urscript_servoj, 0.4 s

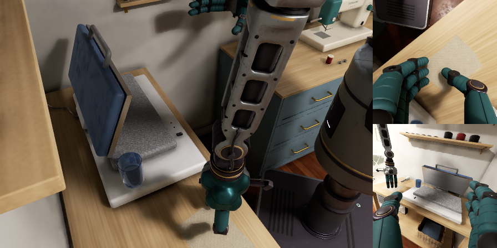R joints 47 47 7 100 63 76 -76, 684 -270 1153, 43 90 -7, 89 -41 20, 202, tips 0 -119 232, 37 116 235, 0 116 235, -37 116 235. L joints 18 43 -18 121 -17 8 -93, 476 426 846, 0 -5 -100, -18 98 -5, 38, tips 0 35 231, 37 -31 234, 0 -31 234, -37 -31 234. Torso joints 230. Camera 441 861 1625, 23 -69 -69, -95 -31 -1
servoj([0.8168, 0.8187, 0.1255, 1.7390, 1.0999, 1.3232, -1.3270]) # right
rq_move(0) # right
set_thumb([0.000, -0.119, 0.232]) # right
set_index([0.037, 0.116, 0.235]) # right
set_middle([0.000, 0.116, 0.235]) # right
set_ring([-0.037, 0.116, 0.235]) # right
servoj([0.3072, 0.7535, -0.3198, 2.1191, -0.2934, 0.1411, -1.6307]) # left
rq_move(207) # left
set_thumb([0.000, 0.035, 0.231]) # left
set_index([0.037, -0.031, 0.234]) # left
set_middle([0.000, -0.031, 0.234]) # left
set_ring([-0.037, -0.031, 0.234]) # left
set_torso([0.230])

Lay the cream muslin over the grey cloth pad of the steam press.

servoj([0.8165, 0.8177, 0.1254, 1.7405, 1.0988, 1.3230, -1.3273]) # right
servoj([0.1423, 0.7835, -0.4007, 2.1137, -0.3605, 0.1354, -1.4526]) # left
rq_move(205) # left
set_thumb([0.000, 0.036, 0.232]) # left
set_index([0.037, -0.032, 0.234]) # left
set_middle([0.000, -0.032, 0.234]) # left
set_ring([-0.037, -0.032, 0.234]) # left
